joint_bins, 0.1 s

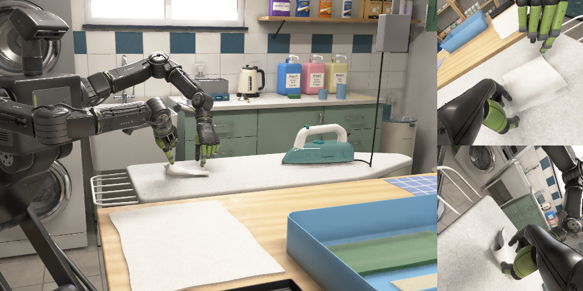R joints 86 7 -84 70 120 -64 -83, 472 137 72, 20 29 -94, -66 74 8, 23, tips 15 20 124, 15 74 125, 6 43 74, -10 40 66, -21 39 59. L joints -55 125 34 93 133 -39 -29, 496 301 24, -18 -2 -98, -75 65 13, 22, tips 15 -21 124, 15 -73 126, 6 -44 74, -10 -40 66, -22 -39 59. Torso joints 378. Camera 1248 -1046 462, -44 87 -24, 89 45 1

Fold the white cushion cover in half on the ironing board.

127 123 127 121 126 128 127 62 128 128 128 128 128 128 128 128 128 128 128 128 128 128 128 128 128 128 129 128 129 128 58 128 128 128 128 128 128 128 128 128 128 128 128 128 128 128 128
